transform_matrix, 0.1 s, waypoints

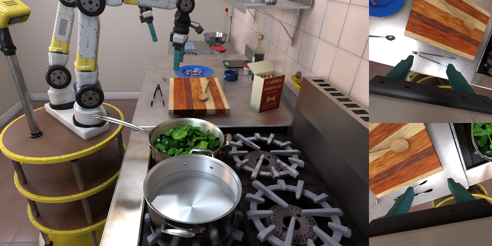R 413 -400 264, 3 17 -98, -84 -52 -12, 81. L 555 -80 302, 6 -30 -95, -62 -76 20, 80. Camera -427 -1225 624, 63 59 -50, 68 -73 0
right matrix: 0.537 -0.843 0.032 0.413 -0.833 -0.524 0.175 -0.400 -0.131 -0.120 -0.984 0.264; gripper: 0.081
left matrix: 0.780 -0.623 0.060 0.555 -0.582 -0.757 -0.298 -0.080 0.231 0.198 -0.953 0.302; gripper: 0.080

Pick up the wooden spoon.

right matrix: 0.392 -0.917 0.066 0.434 -0.907 -0.374 0.191 -0.397 -0.151 -0.135 -0.979 0.254
left matrix: 0.706 -0.707 0.048 0.563 -0.650 -0.672 -0.355 -0.088 0.283 0.220 -0.934 0.296
